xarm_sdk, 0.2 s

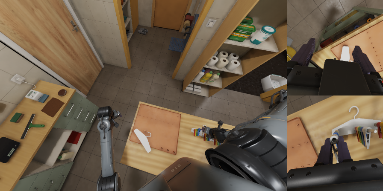R 9 -502 198, 15 -23 -96, -83 -56 0, 18. L 453 96 266, 0 0 -100, 0 -100 0, 94. Base. Camera 211 -30 1043, 35 -21 -91, -51 -86 0
right.set_servo_cartesian([8.5, -501.7, 198.1, 179.9, -16.0, -55.8])
right.set_gripper_position(160)
left.set_servo_cartesian([453.3, 95.6, 266.5, 180.0, 0.0, 0.0])
left.set_gripper_position(850)
base.move(0.0, 0.0, 0.0)

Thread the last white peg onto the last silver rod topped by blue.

right.set_servo_cartesian([9.0, -500.9, 171.1, 179.9, -16.0, -55.8])
right.set_gripper_position(79)
left.set_servo_cartesian([453.4, 95.7, 266.5, 180.0, 0.0, 0.0])
